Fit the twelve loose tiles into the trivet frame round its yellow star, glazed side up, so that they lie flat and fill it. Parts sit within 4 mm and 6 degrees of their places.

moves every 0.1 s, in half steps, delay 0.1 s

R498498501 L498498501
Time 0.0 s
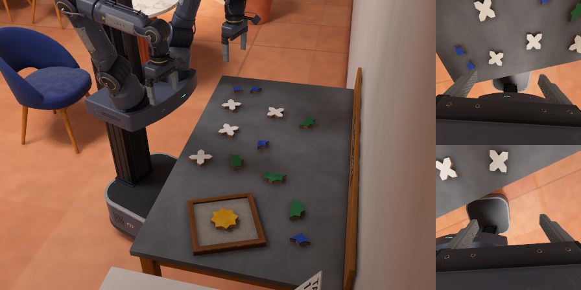C537 R448697579500600500443500418110e378622609 L511689637500600500443500418110e481623709

B501498501
B504491504
R498500501 L498500501 B507482508
B511472511
B515464515
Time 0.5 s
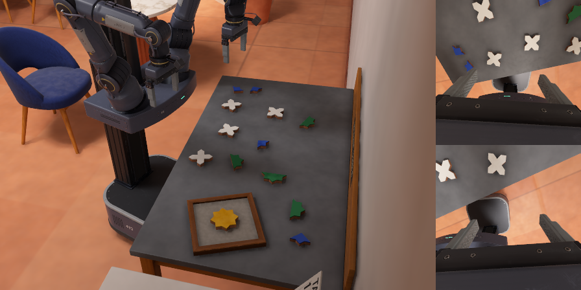C537 R449697573500600500445500416110e378622601 L510689632500600500445500416110e479623703

B519456519
B521451521
B523444524
B525440526
B527438527
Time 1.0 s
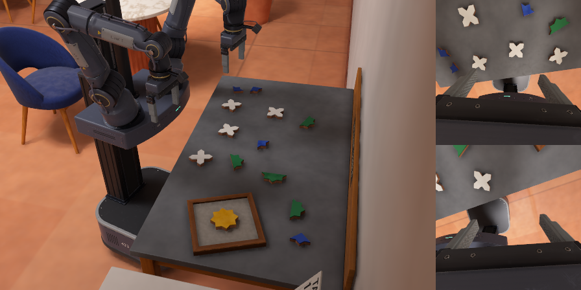C537 R452697547500600500452500412110e380622570 L509689611500600500452500412110e472623679

B528437527
B528434528
B527436527
B525440526
B524444524
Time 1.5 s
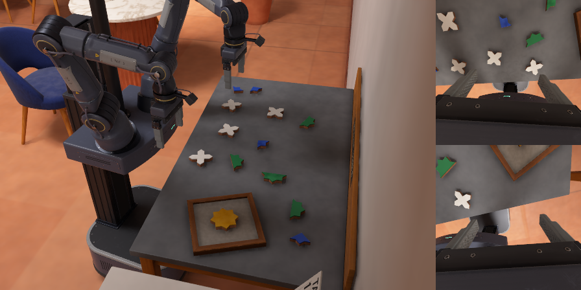C537 R459697518500600500460500408110e384622538 L509689587500600500460500408110e467623655

B522449522
B519455519
B516460517
B513469513
B509478510
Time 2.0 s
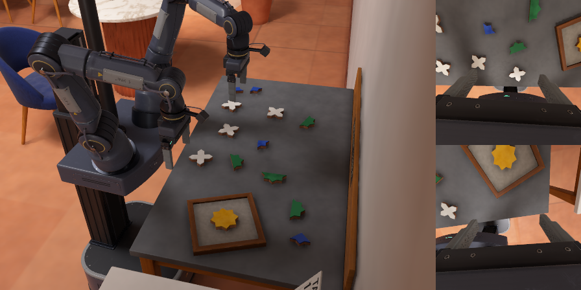C537 R466697494500600500467500405110e391622506 L511689567500600500467500405110e463623629

B505487506
hold
hold
hold
hold
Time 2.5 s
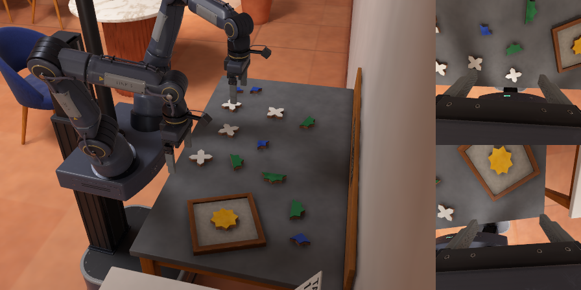C537 R467697492500600500468500405110e392622502 L512689565500600500468500405110e463623626

hold
hold
hold
R500488504500500500470 L498488507500500500460
R503478507500498500500 L498480511500498500460
R505480513500496500500 L499482520499498498460
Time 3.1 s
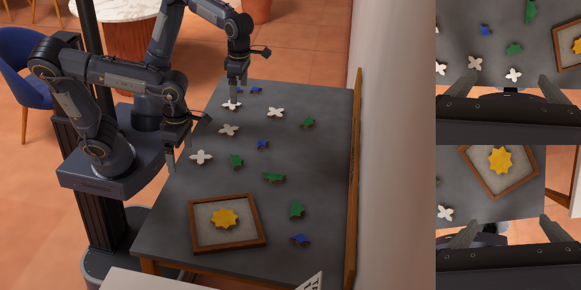C537 R468696492500600500468500405110e392622502 L512688565500600500468500405110e463623626

R509490518500496500500 L501492530500496500500
R514500525500494500500 L501502542500494500500
R518506530500492500500 L501510553500494500460
R520512537500492500500 L501516566500494500468
R524516542500492500500 L502522572500494500500
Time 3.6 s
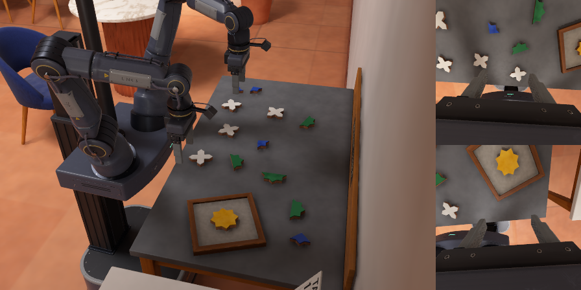C537 R472695498499600500474500403080e396621502 L512687576500600500473500404059e458621634

R528524545500492500500 L503528582500492500500
R530528546499492498500 L502534589500492500500
R530530551499490498500 L501536594500492500500
R531532553500492500500 L500538592500494500500
R530534551500492500500 L502540589500494500500
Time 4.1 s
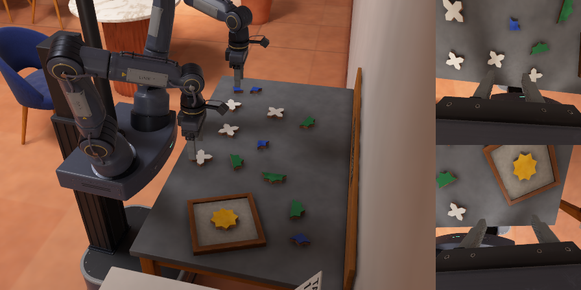C537 R479702510500600500482500402080e406621502 L513696598500600500479500402049e451621645

R530536551502492499500 L502542589502492499500
R530538551502492499500 L502544589502492499500
R530538551499490498500 L504546588500494500500
R530538551499490498500 L504546588500494500500
R530542551500492500500 L502546591500492500500
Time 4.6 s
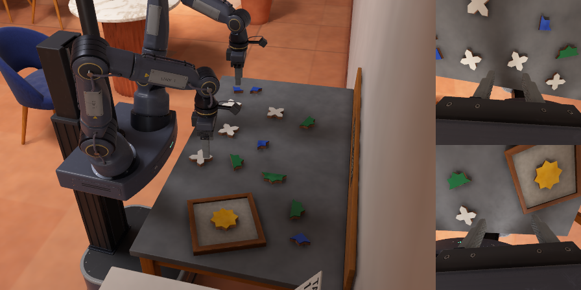C537 R487711523499600500488500401080e418622504 L514707620500600500485500401049e447622649

R531544548502492499500 L502546591502492499500
R531544548502492499500 L504548588502494499500
R530546551499492498500 L502550589500494500500
R529546549499492498500 L502550589500492500500
R529546549502490499500 L502552591502492499500
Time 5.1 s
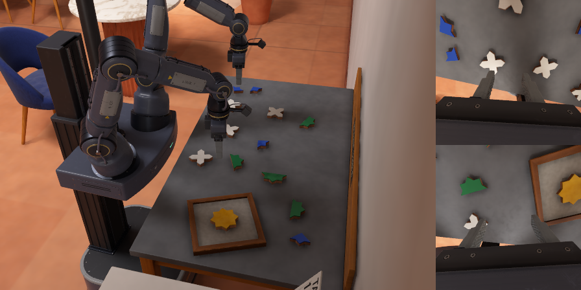C537 R496723536499600500496500400080e433626509 L515720644500600499491499400049e448622650

R531546548502492499500 L504554590502494499500
R531548548500492500500 L503554588502494499500
R528548547499492498500 L503554587499492498500
R526546546501490497500 L501550581499492498500
R524544540502492499500 L500548575502492499500
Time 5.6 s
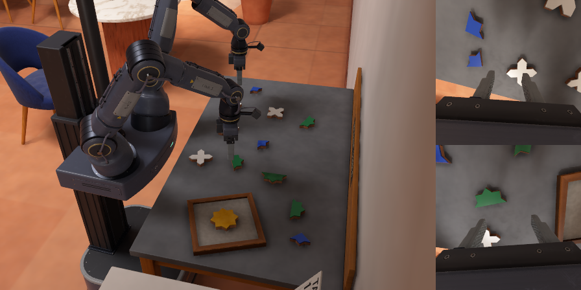C537 R505738550500600500505500400080e451635519 L517737670500600499499499400049e462627651

R522540535500492500500 L500542562502494499500
R518536530500492500500 L501538553502494499500
R513532523499494498500 L500532545500494500500
R511528517501494497500 L500528534500496500500
R507522512 L498524522
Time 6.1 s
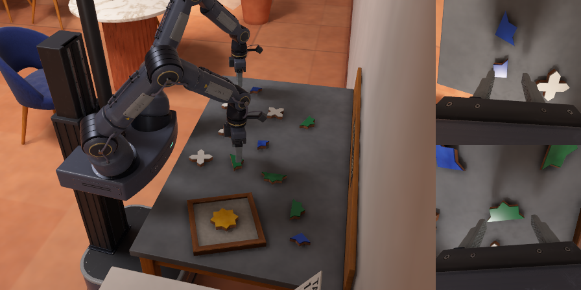C537 R510748559500600499511499401080e460641525 L517747685499600499504499400049e472633656

R503516507500498500500 L498518511502498499500
R501510502 L498508505
hold
hold
L499498498
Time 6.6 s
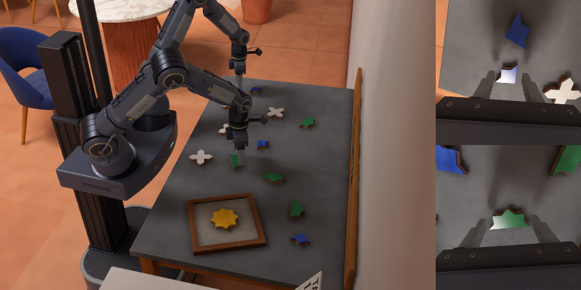C537 R512751560500600499513500401080e462643526 L517751688500600500505500400049e474635657

hold
hold
R497496499 L497496499
R496496500 L497496497
hold
R497498499
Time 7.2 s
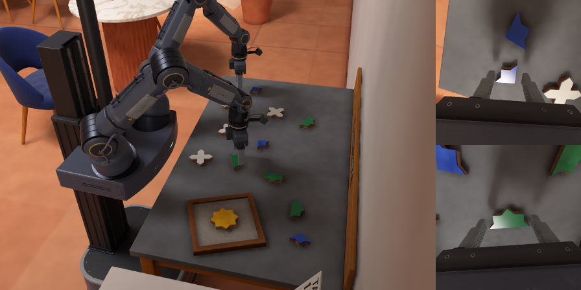C537 R511751560500600500513500401080e461643526 L517751687500600500505500400049e474635656

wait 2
R497508499
R497518499
R497524499502500499500
R497524499
R499522498
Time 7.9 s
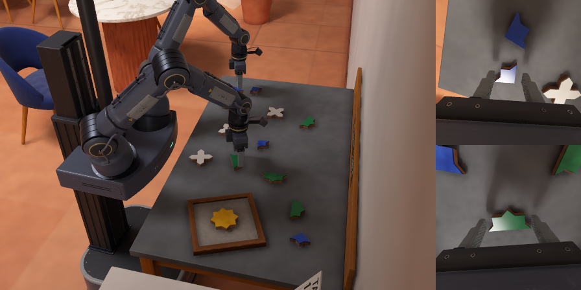C537 R511754560500600500513500401080e463644526 L517751687500600500505500400049e474635656

R499516498
R497512499
R497506499
R497502499
hold
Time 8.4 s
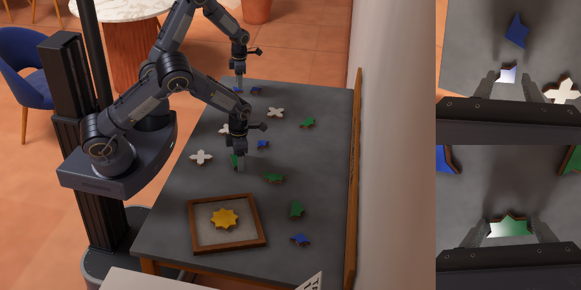C537 R511759560500600500513500401080e465646527 L517751687500600500505500400049e474635656

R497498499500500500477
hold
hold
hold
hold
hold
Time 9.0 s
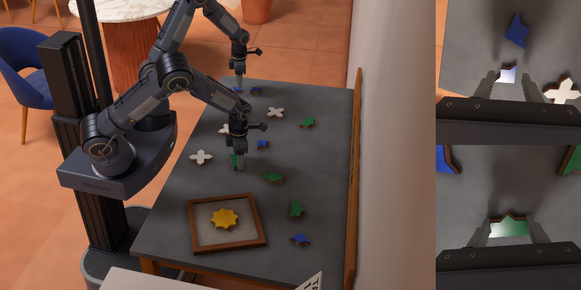C537 R511759560500600500513500401062e465646527 L517751687500600500505500400049e474635656

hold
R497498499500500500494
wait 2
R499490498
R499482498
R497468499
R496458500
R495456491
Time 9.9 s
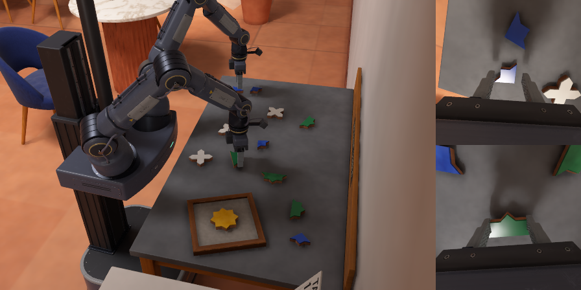C537 R511754560500600500513500401062e463645526 L517751687500600500505500400049e474635656

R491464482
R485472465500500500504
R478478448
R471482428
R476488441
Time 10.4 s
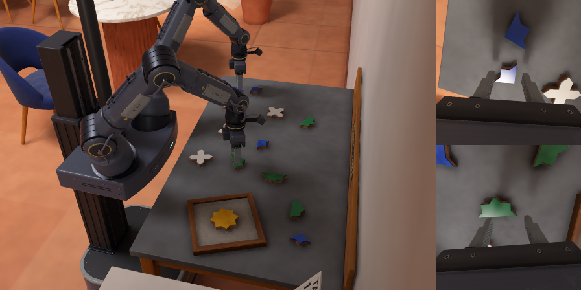C537 R507746549500600500513500401057e455637518 L517751687500600500505500400049e474635656

hold
L498498501
hold
R499500503500500500523
R504500511
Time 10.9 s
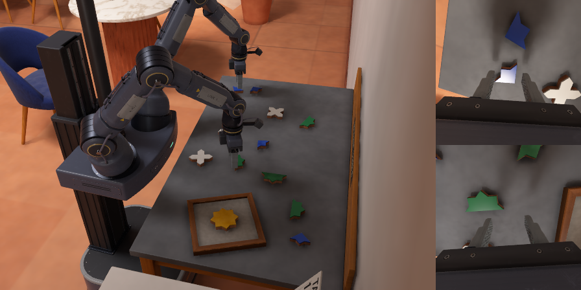C537 R506745546500600500513500401071e453637516 L517751688500600500505500400049e474635657

R511506524
R516512537500502500500
R518516542
R519518544
R515518539
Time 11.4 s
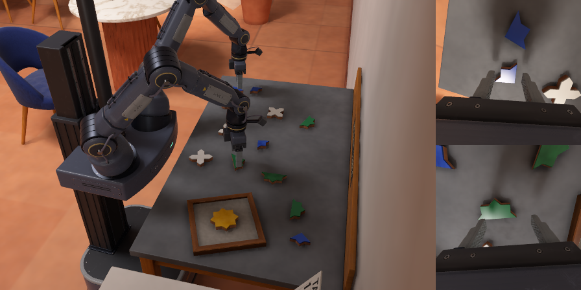C537 R510748555499600500512500401080e458640521 L517751688500600500505500400049e474635656

R511514530
R506508517500502500500
R500504506
R498500501
hold
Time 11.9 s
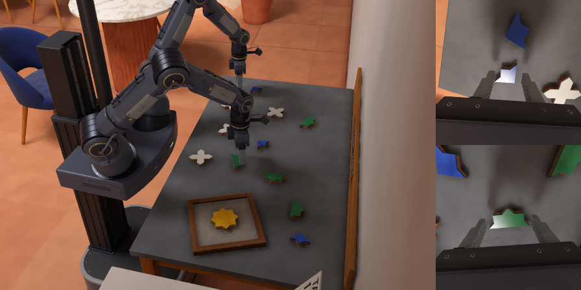C537 R512751560499600500511500401080e462643526 L517751688500600500505500400049e474635656

hold
R497508499
R500520500499500498500
R500526500
R500528500
R499524498
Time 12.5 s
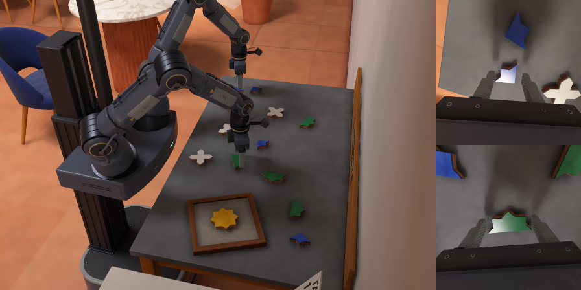C537 R513755561500600500511500401080e463645527 L517751688500600500505500400049e474635656

R499518496
R497510499
R497506499
hold
R497500499
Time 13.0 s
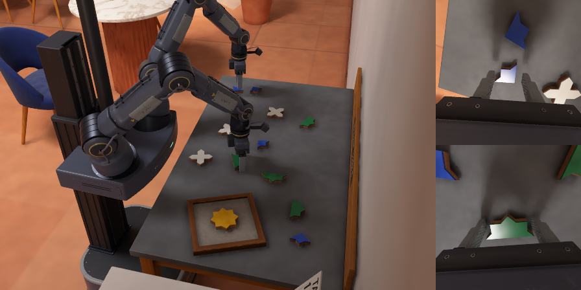C537 R513759560500600500511500401080e465647528 L517751688500600500505500400049e474635656

R498500501502498499471
hold
R497498499
hold
hold
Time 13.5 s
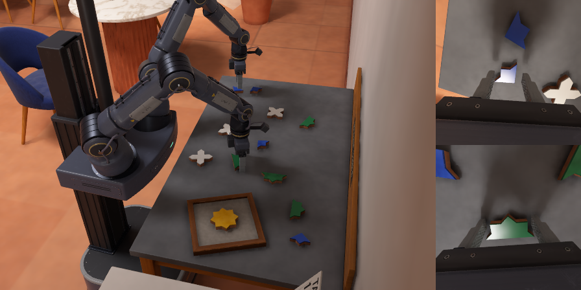C537 R513759560500600500512500401075e465647528 L517751688500600500505500400049e474635656

hold
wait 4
R497496499
R497494499
R497492499
R499492498
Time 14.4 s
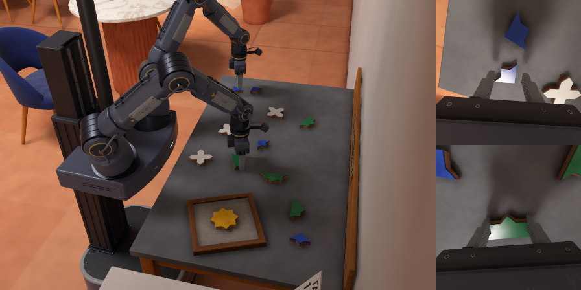C537 R513759560500600500512500401062e465647528 L517751688500600500505500400049e474635656

R499494498
hold
hold
R498492501
R498484501
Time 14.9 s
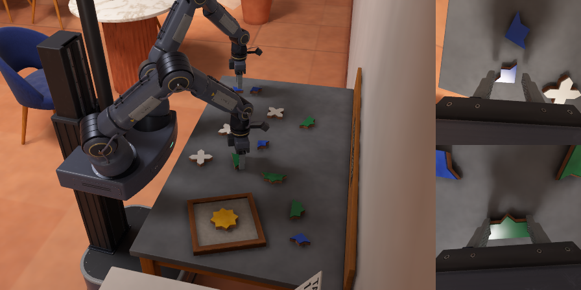C537 R513758560500600500512500401062e465646527 L517751688500600500505500400049e474635656

R497474499
R497470497
R495472491
R492476486498500501500
R485480471
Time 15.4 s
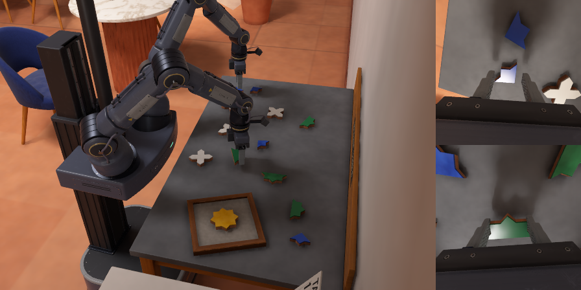C537 R512751559500600500512500401062e461643526 L517751688500600500505500400049e474635656

R479482455
R472484438
R467484425
R463486420
R462488416
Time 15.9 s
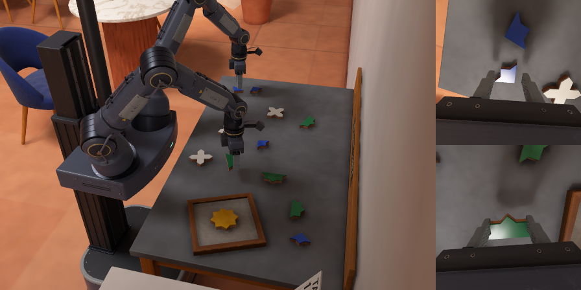C537 R505747542500600500512500401062e453637515 L517751687500600500505500400049e474635656

R462490416
R460492412
R460494412
R460496412
R462498412
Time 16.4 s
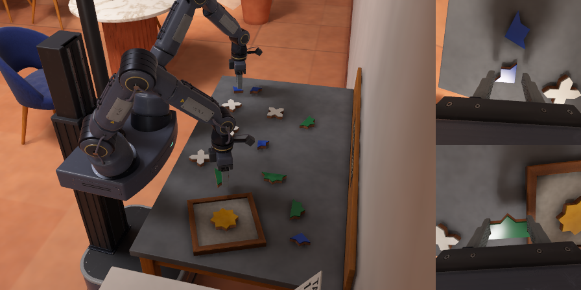C537 R497746522500600500512500401062e444633505 L517751688500600500505500400049e474635657

R463500413500498500500
R460500412
R461502414
R462502416
R467504423
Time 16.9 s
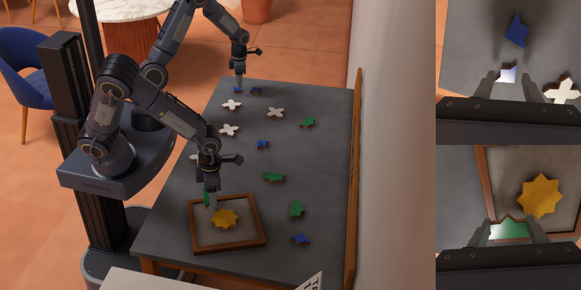C537 R487746499500600500513500401062e433631495 L517751687500600500505500400049e474635657

R472504436
R476506449
R485508465
R490510478
R495512491
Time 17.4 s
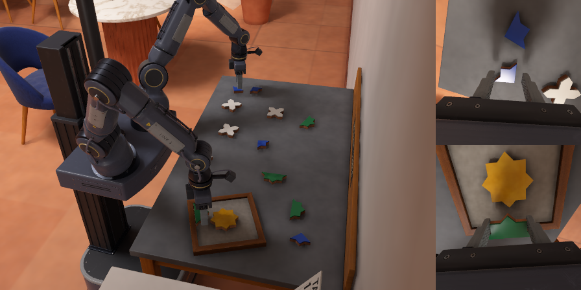C537 R481749485500600500513500401062e428632489 L517751687500600500505500400049e474635656

R497516499
R498514501
R497510499
hold
hold
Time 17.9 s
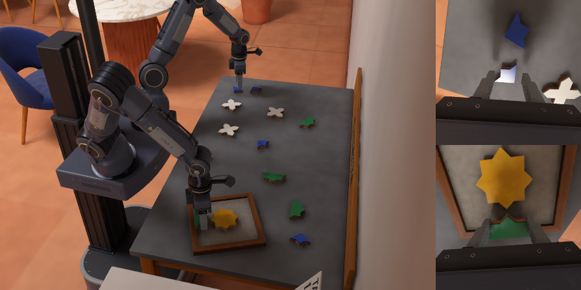C537 R481752484500600500513500401062e430633489 L517751687500600500505500400049e474635657

hold
R501500502
R503504501
R503506501501498497500
R503506501
R501504502
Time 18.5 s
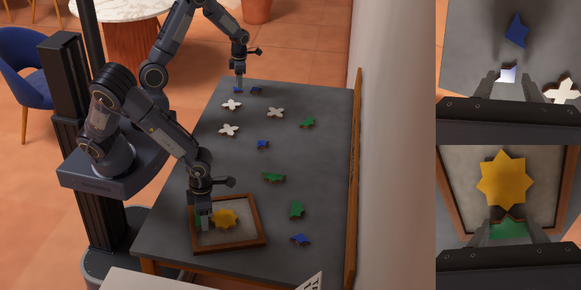C537 R482753485501600500514500401062e431634488 L517751687500600500505500400049e474635657

R500504500
hold
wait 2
R498500501
R496504500
R496506500501500502500
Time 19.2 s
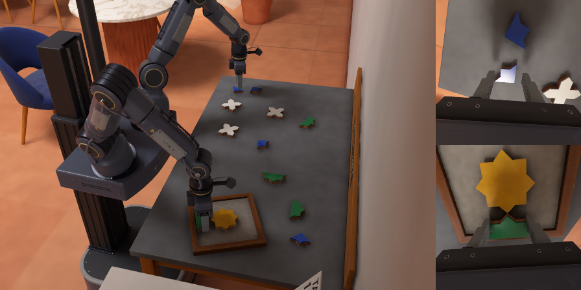C537 R482754485501600500514500401062e432635488 L517751687500600500505500400049e474635657

R497504499
R500502500
R498502501
hold
hold
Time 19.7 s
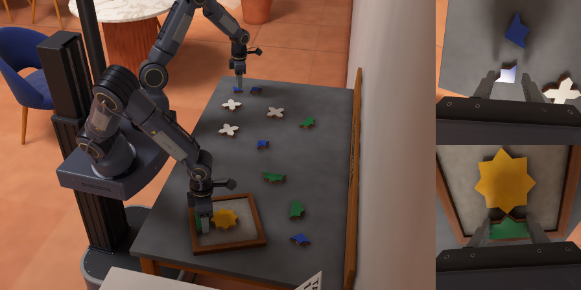C537 R482755485500600501514501401062e433635488 L517751687500600500505500400049e474635657

hold
R497500499
R497502497
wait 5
R498500501
hold
hold
